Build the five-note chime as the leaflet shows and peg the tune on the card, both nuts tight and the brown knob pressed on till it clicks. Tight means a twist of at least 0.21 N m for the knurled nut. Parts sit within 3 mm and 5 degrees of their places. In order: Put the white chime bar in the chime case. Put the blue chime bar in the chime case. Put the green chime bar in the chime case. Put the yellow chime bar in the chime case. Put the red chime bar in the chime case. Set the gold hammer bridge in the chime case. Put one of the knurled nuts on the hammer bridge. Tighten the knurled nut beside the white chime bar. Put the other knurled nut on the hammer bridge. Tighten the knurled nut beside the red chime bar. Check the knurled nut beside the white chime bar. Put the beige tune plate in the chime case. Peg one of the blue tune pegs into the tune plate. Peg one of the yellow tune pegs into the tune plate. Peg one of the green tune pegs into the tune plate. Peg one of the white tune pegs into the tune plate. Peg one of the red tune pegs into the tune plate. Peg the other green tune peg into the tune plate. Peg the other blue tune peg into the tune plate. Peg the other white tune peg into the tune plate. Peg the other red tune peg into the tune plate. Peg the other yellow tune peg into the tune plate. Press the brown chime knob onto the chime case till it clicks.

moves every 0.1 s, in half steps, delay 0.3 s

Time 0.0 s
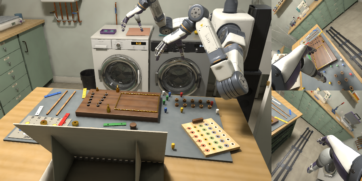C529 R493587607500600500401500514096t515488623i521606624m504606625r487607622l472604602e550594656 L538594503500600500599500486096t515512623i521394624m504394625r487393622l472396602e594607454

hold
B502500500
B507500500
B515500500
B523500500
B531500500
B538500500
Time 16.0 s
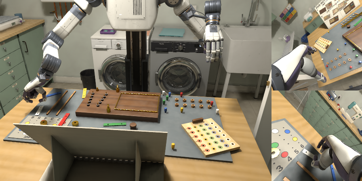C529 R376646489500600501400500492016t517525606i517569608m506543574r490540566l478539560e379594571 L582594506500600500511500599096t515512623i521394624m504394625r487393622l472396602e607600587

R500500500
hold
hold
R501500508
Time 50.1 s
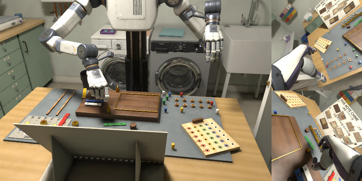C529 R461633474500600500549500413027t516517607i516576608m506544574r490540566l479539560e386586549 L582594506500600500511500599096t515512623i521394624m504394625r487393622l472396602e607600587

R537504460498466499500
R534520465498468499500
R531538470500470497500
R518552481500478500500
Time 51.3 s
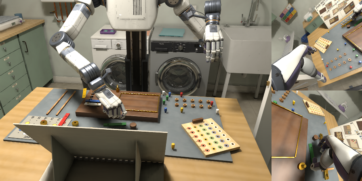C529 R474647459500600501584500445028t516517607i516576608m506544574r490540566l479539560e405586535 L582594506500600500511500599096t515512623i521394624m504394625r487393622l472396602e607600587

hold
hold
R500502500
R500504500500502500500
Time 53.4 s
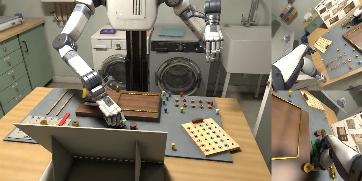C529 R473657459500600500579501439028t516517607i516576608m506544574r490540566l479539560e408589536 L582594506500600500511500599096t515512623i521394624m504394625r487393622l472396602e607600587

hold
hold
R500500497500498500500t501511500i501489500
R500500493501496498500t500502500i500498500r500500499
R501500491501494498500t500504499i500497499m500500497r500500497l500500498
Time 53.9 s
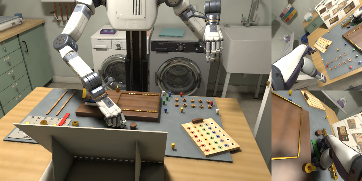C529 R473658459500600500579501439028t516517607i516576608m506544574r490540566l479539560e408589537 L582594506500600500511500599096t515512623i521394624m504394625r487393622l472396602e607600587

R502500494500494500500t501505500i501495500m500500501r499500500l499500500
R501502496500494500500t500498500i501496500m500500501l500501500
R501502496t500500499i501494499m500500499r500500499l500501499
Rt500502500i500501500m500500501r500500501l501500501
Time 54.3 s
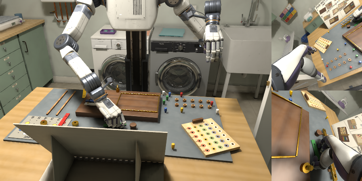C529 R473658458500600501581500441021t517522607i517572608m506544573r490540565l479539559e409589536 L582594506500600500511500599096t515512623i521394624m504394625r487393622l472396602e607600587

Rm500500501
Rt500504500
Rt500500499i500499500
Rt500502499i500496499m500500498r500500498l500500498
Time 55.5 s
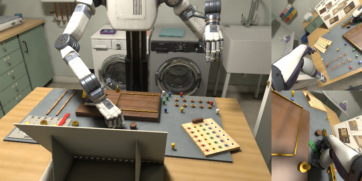C529 R473658457500600501584500445009t517530605i518564607m506543571r490540563l479539557e411589535 L582594506500600500511500599096t515512623i521394624m504394625r487393622l472396602e607600587

Rt501501500m500501498r500501498
Rr500501500
Rm500500501r500501501l500500501
Rm500499503r500500502l500500502
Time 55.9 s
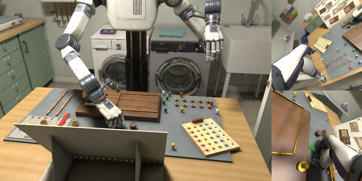C529 R474658456500600501585500448007t517531605i518562607m506544567r490540560l479540554e412589534 L582594506500600500511500599096t515512623i521394624m504394625r487393622l472396602e607600587

Rt499500501i500500501m500499504r500500502l500499503
Rm500500502l500500501
R500500500500504500500t499500500i500500499m500501499r500500499l500500499
R500500500498510499500t501499499i500501499m500500498
R502500501498518499500t501497500i500503500m500500498
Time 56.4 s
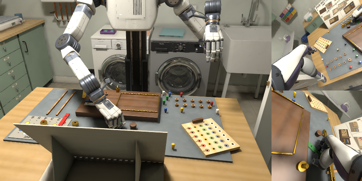C529 R474658456500600501585500448006t518532606i518562607m506543570r490541562l478540556e412589534 L582594506500600500511500599096t515512623i521394624m504394625r487393622l472396602e607600587

R502500501499524502500m500500499r500500501
R502500501499530502500t500497501m500500503r500500502l500500502
R502502501500534500500t499498500i499501500m500500505e490502508
R503502502500534500500i499501500m500500505r500500502
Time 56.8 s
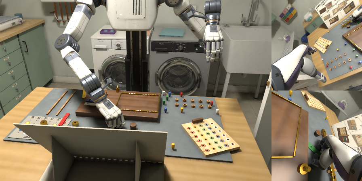C529 R474658456501600500580500440009t518530606i518564607m506544568r490541561l478540555e411589535 L582594506500600500511500599096t515512623i521394624m504394625r487393622l472396602e607600587

R504500501500530500500r500500502l500500502
R503502502500522500500m500500502r500500502
R502500501500516500500r500499502l501499502
hold
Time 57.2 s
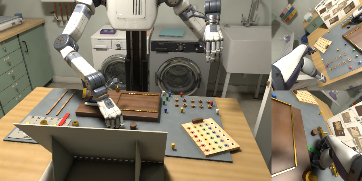C529 R474658457500600500565500424013t517527606i517566607m506543573r490541563l478540557e409590537 L582594506500600500511500599096t515512623i521394624m504394625r487393622l472396602e607600587

hold
Rr500500501
hold
hold
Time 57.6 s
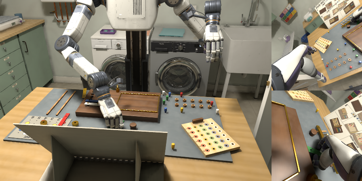C529 R474658457500600500558500418013t517527606i517566607m506543574r490540566l479539559e409591538 L582594506500600500511500599096t515512623i521394624m504394625r487393622l472396602e607600587

hold
hold
R500502500
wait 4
R500502500
hold
R500504500
Ri500501501
hold
hold
hold
Rt500505500i500496501
hold
Ri500495500
R499504502i500495500
Rt500502500
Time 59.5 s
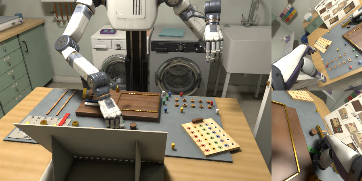C529 R475659457500600500558500418012t517528606i518566607m506543574r490540566l479539559e409592538 L582594506500600500511500599096t515512623i521394624m504394625r487393622l472396602e607600587

Rt500499500i500499500r500500499
Rt501501498i501497498m500500497r500500497l500501498
R499504502
Rt501504499i501496499m500500497r500500497l501500497
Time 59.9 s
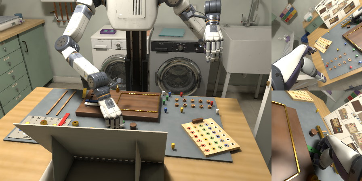C529 R475658457500600500558500418006t517531606i518562608m506543574r490540566l479539559e409592538 L582594506500600500511500599096t515512623i521394624m504394625r487393622l472396602e607600587

Rm500500497r500500497l501500498
Rm500500497r500500497l500500498
Rm500500497r500500497l500500498
Rt500502499m500500497r500500497l500500498
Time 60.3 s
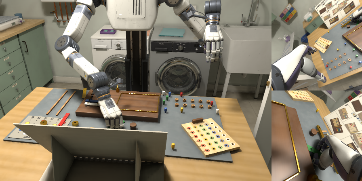C529 R475659457500600500558500418006t518531605i518561607m506543571r490540563l479540557e409592538 L582594506500600500511500599096t515512623i521394624m504394625r487393622l472396602e607600587

hold
Rm500500497r500501498l500501498
hold
hold
R500502500500506500500m500501499r499502499l500501499
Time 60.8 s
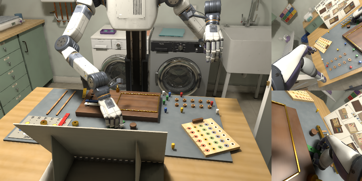C529 R475658457500600500558500418005t518532606i518561608m506544567r490540559l479540554e409592538 L582594506500600500511500599096t515512623i521394624m504394625r487393622l472396602e607600587

R502498501500512500500
R502494501500514500500
R500488500500512500500
R500482500499508502500t499503499i500495498
R500478500499506502500
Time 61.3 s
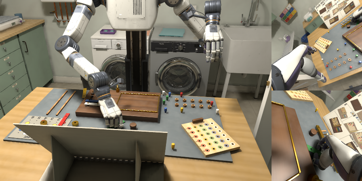C529 R475658457500600500555500416006t518532606i519561608m506544564r490542557l478541552e409592539 L582594506500600500511500599096t515512623i521394624m504394625r487393622l472396602e607600587

R500476500
R498474499
R498472499
R498470499500502500500
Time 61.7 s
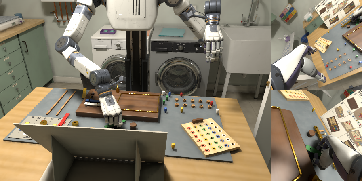C529 R475656457500600500549500413006t518532606i518561608m506544564r490542557l478541552e409593539 L582594506500600500511500599096t515512623i521394624m504394625r487393622l472396602e607600587

R500460500500506500500
R500448503500508500500
R499432504500510500500
R495426511500514500500
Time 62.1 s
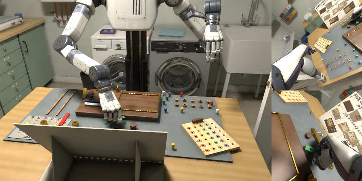C529 R474651457500600499548500412006t517532607i518561608m506544564r490542557l478541552e407591539 L582594506500600500511500599096t515512623i521394624m504394625r487393622l472396602e607600587

R481436531500522500500
R469460551503528500500e457502526
R460480567503530500500
R458492573500532500500
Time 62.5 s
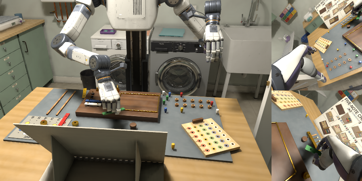C529 R474637458500600499541499409006t517532607i518561608m506544564r490542557l478541552e404589538 L582594506500600500511500599096t515512623i521394624m504394625r487393622l472396602e607600587

R456500577500532500500
R456504577502532501500
R457504575502532501500
R460506575502530501500
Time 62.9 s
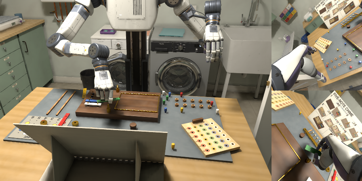C529 R467631470500600499522499403006t517532607i518561608m506544564r490542557l478541552e396591546 L582594506500600500511500599096t515512623i521394624m504394625r487393622l472396602e607600587

R457512572502530501500
R456520567502528501500e469506551
R460528557500522500500
R468532549500516500500
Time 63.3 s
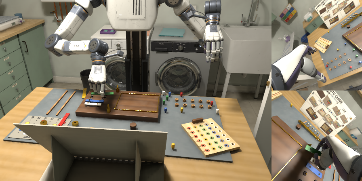C529 R458632485500600499500499400006t517532607i518561608m506544564r490542557l478541552e389594557 L582594506500600500511500599096t515512623i521394624m504394625r487393622l472396602e607600587

R476532537502512501500
R482526526502508501500
R487518518502506501500
R491512513
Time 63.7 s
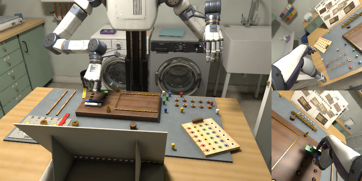C529 R450637497500600499484499401006t517532607i518561608m506544564r490542557l478541552e384596567 L582594506500600500511500599096t515512623i521394624m504394625r487393622l472396602e607600587

R495508507500502500500
hold
R500502500
hold
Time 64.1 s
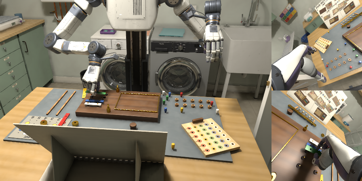C529 R448641501499600500479500402006t517532607i518561608m506544564r490542557l478541552e382596571 L582594506500600500511500599096t515512623i521394624m504394625r487393622l472396602e607600587

hold
R500502500
R500506500500502497500
R503510500501504496500
R503514500501504496500
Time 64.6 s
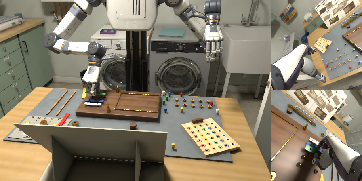C529 R447641502500600500479500402006t517532607i518561608m506544564r490542557l478541552e382596572 L582594506500600500511500599096t515512623i521394624m504394625r487393622l472396602e607600587

R503512500500504497500
R503510500498502496500
R501506498500502497500
R500506500
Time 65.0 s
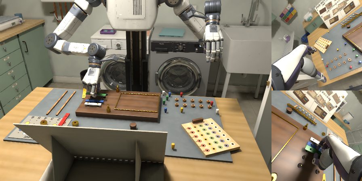C529 R448643502502600500477500403006t517532607i518561608m506544564r490542557l478541552e382597572 L582594506500600500511500599096t515512623i521394624m504394625r487393622l472396602e607600587

hold
R500502500498500499500
hold
hold
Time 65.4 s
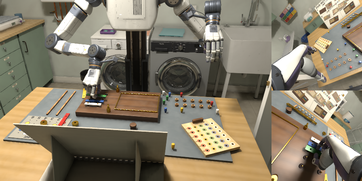C529 R448645501503600499476500403006t517532607i518561608m506544564r490542557l478541552e383598573 L582594506500600500511500599096t515512623i521394624m504394625r487393622l472396602e607600587

hold
R500500500501500498500
R500500500501498496500
R498504499499498494500
R498506499
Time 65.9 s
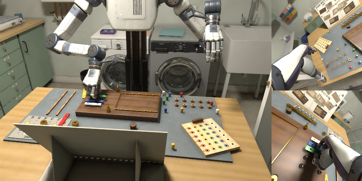C529 R448645501504600499476500403006t517532607i518561608m506544564r490542557l478541552e383598574 L582594506500600500511500599096t515512623i521394624m504394625r487393622l472396602e607600587

R498508499500500497500
R500508500
R500508500
R500508500
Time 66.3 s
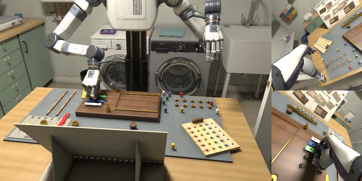C529 R448646501507600499477500403006t517532607i518561608m506544564r490542557l478541552e382597575 L582594506500600500511500599096t515512623i521394624m504394625r487393622l472396602e607600587

R500506500
R500504500
hold
hold
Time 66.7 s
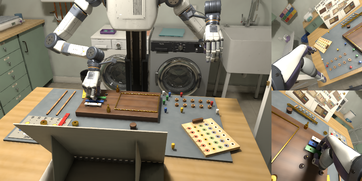C529 R448647501507600499477501403006t517532607i518561608m506544564r490542557l478541552e382598575 L582594506500600500511500599096t515512623i521394624m504394625r487393622l472396602e607600587

hold
Rt500502499i500497499
Rt499500500i500499500
Rt500497501i500502500
Rt500495500i500505500
R500502500t500495501i499507500m500499503r500500502l500499502
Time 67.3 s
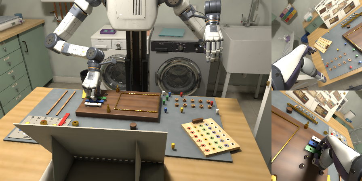C529 R448648501507600499477500403006t517532607i518561608m506544564r490542557l478541552e382598575 L582594506500600500511500599096t515512623i521394624m504394625r487393622l472396602e607600587

Rt500497500m500499506r500498503l501498503
Rt500499499m500499507r501497504l501498503
Rm500500506r500498504l501498503
R500500500m500500504r500498503l500499503
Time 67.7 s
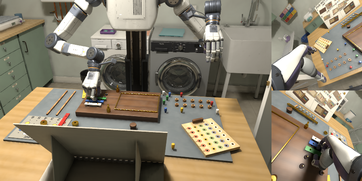C529 R448648501507600499477500403012t517528607i518565608m506544565r490542557l478541552e382598575 L582594506500600500511500599096t515512623i521394624m504394625r487393622l472396602e607600587

R500498500i500502500r500500502
R500496500m500500502r500500502l500500502
R500490500i500501500
R500482500500500503500i500499500r500500502l500500502
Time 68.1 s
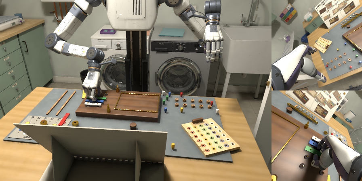C529 R448648501507600499477500403013t517527606i517567608m506543572r490540562l479539556e382598575 L582594506500600500511500599096t515512623i521394624m504394625r487393622l472396602e607600587

R500476500501502506500
R500470503501508508500r500501501l500501501e505498482
R496466509502516511500r500501501
R487470518501522508500
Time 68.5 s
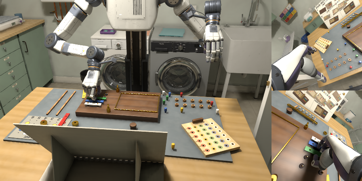C529 R448646501507600499477500403014t517527606i517568608m506543574r490539565l479538558e382597575 L582594506500600500511500599096t515512623i521394624m504394625r487393622l472396602e607600587

R477480530501530506500
R470492540500534503500
R466498545502536501500
R466502545502536501500
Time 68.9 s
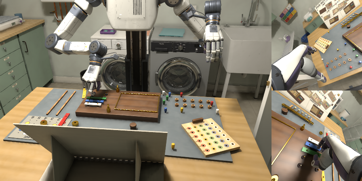C529 R447640503501600499467500405014t517527606i517567608m506543574r490540566l479539559e384598572 L582594505500600500511500599096t515512623i521394624m504394625r487393622l472396602e607600587

R467502543500536500500
R467502543500536500500
R466500542500536500500e498504523
R467498540502536501500e498504520
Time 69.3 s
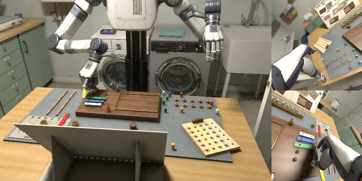C529 R440639512500600500446500416014t517527606i517567608m506543574r490540566l479539559e384600578 L582594506500600500511500599096t515512623i521394624m504394625r487393622l472396602e607600587

R470498540502536501500e502506521
R471500538502536501500
R478502531500530500500e516520536
R481506531498526499500e560552581
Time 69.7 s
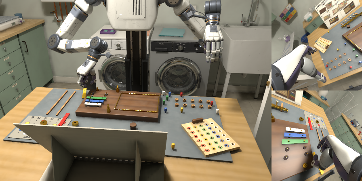C529 R434639520500600499427500432014t517527606i517567608m506543574r490540566l479539559e383601583 L582594506500600500511500599096t515512623i521394624m504394625r487393622l472396602e607600587

R478522531500524500500e572556596
R477540533503524502500
R483544520500518503500
R490540510499512502500
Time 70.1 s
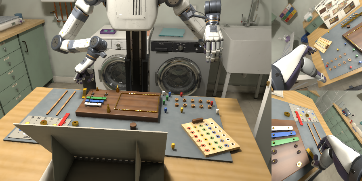C529 R429639526501600499414500450014t517527606i517567608m506543574r490540566l479539559e388606592 L582594505500600500511500599096t515512623i521394624m504394625r487393622l472396602e607600587

R492530504
R495522504500504500500
R499510502
R502504501500502500500
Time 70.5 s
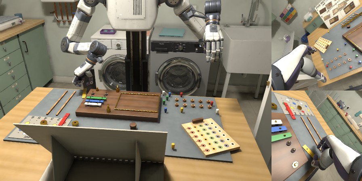C529 R425646531500600500408500462014t517527606i517567608m506543574r490540566l479539559e394610603 L582594506500600500511500599096t515512623i521394624m504394625r487393622l472396602e607600587

R500502500
hold
hold
hold
